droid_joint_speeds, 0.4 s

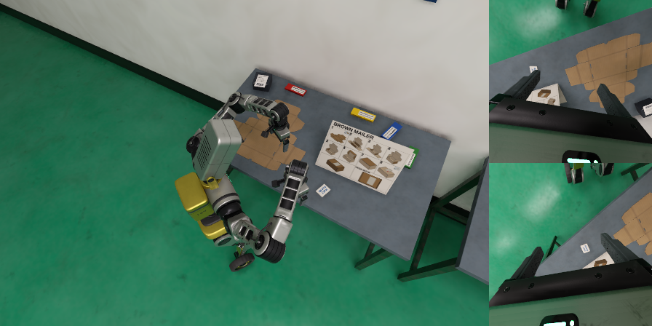R joints -11 137 41 108 -39 94 -138, 328 -235 392, 0 0 -100, 0 100 0, 110. L joints 114 12 -72 79 -69 115 -105, 402 23 395, 0 0 -100, 0 100 0, 110. Torso joints 445. Base. Camera 27 -580 1459, 15 47 -87, 89 -45 -9

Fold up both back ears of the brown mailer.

[0.01, -0.01, 0.00, 0.00, 0.00, 0.00, 0.00, 0.00, 0.00, 0.00, 0.00, 0.00, 0.00, 0.00, 0.00, 0.00, 0.000, 0.091, 0.011, 0.588]
